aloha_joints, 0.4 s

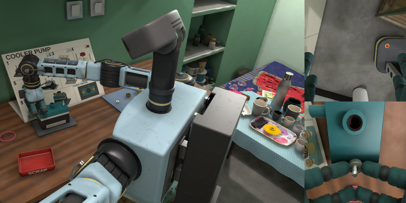R joints 82 6 -75 40 -106 93 60, 617 -95 83, 0 0 -100, -89 45 0, 11, tips 18 -13 109, 19 14 109, -19 6 108, -19 -7 108. L joints 30 119 -27 112 -64 87 -83, 337 472 221, 0 0 -100, 0 -100 0, 112, tips 19 66 131, 19 -66 131, -19 -66 131, -19 66 131. Torso joints 641. Base. Camera -160 576 811, 32 -78 -55, -89 -44 11
[0.531, 2.082, -0.473, 1.953, -1.123, 1.512, -1.452, 1.00, 0.019, 0.066, 0.131, 0.019, -0.066, 0.131, -0.019, -0.066, 0.131, -0.019, 0.066, 0.131, 1.433, 0.104, -1.316, 0.698, -1.847, 1.615, 1.039, 0.10, 0.018, -0.013, 0.109, 0.019, 0.014, 0.109, -0.019, 0.006, 0.108, -0.019, -0.007, 0.108, 0.641, 0.000, 0.000, 0.000]

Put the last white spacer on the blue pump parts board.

[0.532, 2.082, -0.474, 1.954, -1.123, 1.512, -1.453, 1.00, 0.019, 0.066, 0.131, 0.019, -0.066, 0.131, -0.019, -0.066, 0.131, -0.019, 0.066, 0.131, 1.439, 0.109, -1.313, 0.706, -1.844, 1.622, 1.042, 0.00, 0.018, -0.012, 0.107, 0.019, 0.011, 0.106, -0.019, 0.004, 0.107, -0.019, -0.004, 0.107, 0.641, 0.000, 0.000, 0.000]
